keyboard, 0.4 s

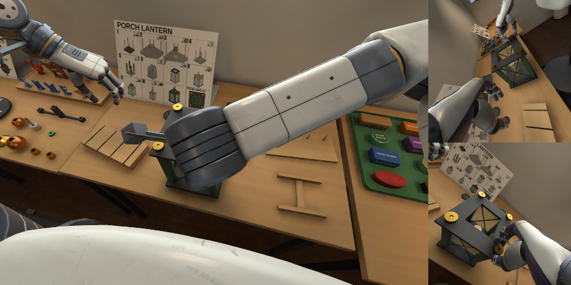R -5 363 216, -1 100 0, 20 0 98, 22, tips 14 28 125, 25 65 125, 6 65 125, -11 43 56, -22 41 51. L -293 345 386, 0 100 0, -100 0 -1, 44, tips 15 -17 124, 24 -77 125, 6 -76 125, -10 -40 66, -21 -39 59. Base. Head 14 55. Camera 1348, 0 82 57, 100 0 0

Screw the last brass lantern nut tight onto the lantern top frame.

R> w1 q9 z10 index -1 -1 0 middle 1 -1 0 ring 1 -1 6 little 0 -1 3 L> x1
